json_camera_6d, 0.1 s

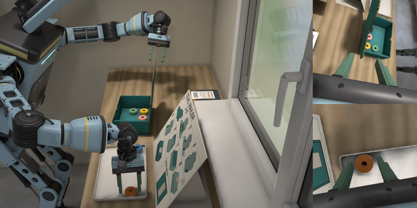R -94 301 1159, 4 96 27, -99 7 -9, 55. L 0 -226 1625, -14 98 -13, -99 -14 -2, 50. Base. Camera 876, -2 -86 -51
{"right": {"position": [-0.094, 0.301, 1.159], "rotation": [0.104, 0.266, -0.958, -0.994, 0.071, -0.088], "gripper": 0.055}, "left": {"position": [0.000, -0.226, 1.625], "rotation": [0.037, -0.123, -0.992, -0.990, -0.142, -0.019], "gripper": 0.050}, "base": [0.000, 0.000, 0.000]}

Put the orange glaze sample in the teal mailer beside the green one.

{"right": {"position": [-0.094, 0.307, 1.162], "rotation": [0.105, 0.266, -0.958, -0.993, 0.074, -0.088], "gripper": 0.055}, "left": {"position": [0.000, -0.226, 1.625], "rotation": [0.037, -0.123, -0.992, -0.990, -0.141, -0.019], "gripper": 0.050}, "base": [0.000, 0.000, 0.000]}
